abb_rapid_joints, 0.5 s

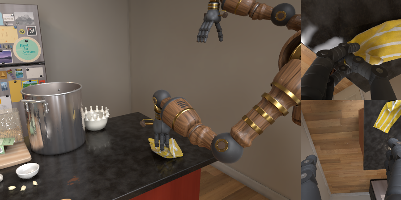R joints 111 -21 6 8 -116 -67, 667 15 1461, 0 0 -100, 0 100 0, 126, tips 0 -75 145, 23 74 147, 0 74 147, -23 74 147. L joints 19 33 91 39 -104 142, 551 421 1005, 10 -10 -99, 76 -64 14, 0, tips 0 -1 141, 23 6 142, 0 -15 150, -23 6 142. Torso joints 908. Camera -248 1031 1514, 79 -54 -28, -56 -83 0
T_ROB_R: MoveAbsJ [111.4,-21.0,6.3,8.4,-116.1,-66.6], vmax, fine, tool0;
T_ROB_R: g_MoveTo 126.1;
T_ROB_R: Set_thumb [0.0,-75.3,145.1];
T_ROB_R: Set_index [23.0,73.6,146.7];
T_ROB_R: Set_middle [0.0,73.6,146.7];
T_ROB_R: Set_ring [-23.0,73.6,146.7];
T_ROB_L: MoveAbsJ [18.7,33.0,90.9,39.3,-103.5,141.9], vmax, fine, tool0;
T_ROB_L: g_MoveTo 0.0;
T_ROB_L: Set_thumb [0.0,-1.4,141.0];
T_ROB_L: Set_index [23.0,5.9,141.9];
T_ROB_L: Set_middle [0.0,-15.0,149.8];
T_ROB_L: Set_ring [-23.0,5.6,142.0];
Set_torso [908.5];

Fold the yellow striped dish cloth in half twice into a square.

T_ROB_R: MoveAbsJ [111.4,-21.0,6.2,8.4,-116.1,-66.6], vmax, fine, tool0;
T_ROB_L: MoveAbsJ [15.0,35.6,89.8,41.6,-99.1,129.5], vmax, fine, tool0;
T_ROB_L: Set_thumb [0.0,-13.0,134.0];
T_ROB_L: Set_index [23.0,5.5,141.9];
T_ROB_L: Set_middle [0.0,6.8,141.4];
T_ROB_L: Set_ring [-23.0,4.9,141.9];
